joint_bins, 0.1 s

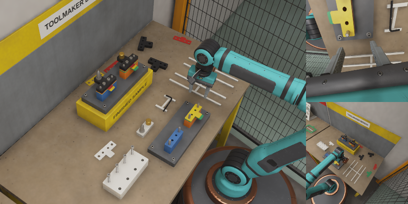R joints 9 -31 122 0 89 82, 339 -41 135, 0 1 -100, 100 -2 0, 58. Camera 147 1043 1292, 22 -62 -76, -91 -41 7

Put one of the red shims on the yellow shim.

137 133 125 128 126 106 135
